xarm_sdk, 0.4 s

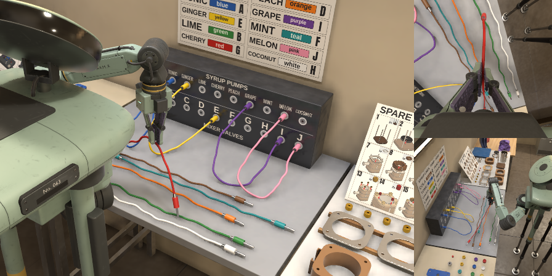R 516 11 193, 0 0 -100, -91 41 0, 4. Base. Camera -423 -712 923, 73 43 -52, 53 -85 4
arm.set_servo_cartesian([516.4, 10.8, 192.8, 179.9, -0.1, -114.1])
arm.set_gripper_position(31)
base.move(0.0, 0.0, 0.0)

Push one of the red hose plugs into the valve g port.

arm.set_servo_cartesian([516.4, 10.8, 192.9, 179.9, -0.1, -114.1])
arm.set_gripper_position(0)
